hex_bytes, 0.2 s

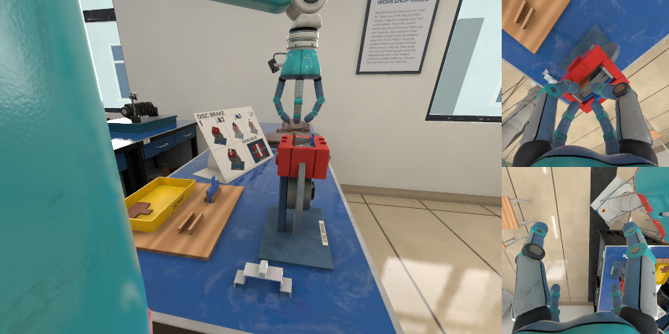R 355 -224 -107, 0 100 0, -55 0 84, 126, tips 0 -73 123, 72 0 123, 0 72 123, -72 0 123. L 100 58 469, 1 100 1, 20 -1 98, 30, tips 0 22 123, 22 0 124, 0 -22 123, -22 0 123. Base. Head 57 21. Camera 1159, 0 35 94, 100 0 0

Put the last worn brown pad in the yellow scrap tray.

80080080080080080000080080080080080080080080080080080080081480A801800800800C28800800800800800800800800800800800800800800800800800
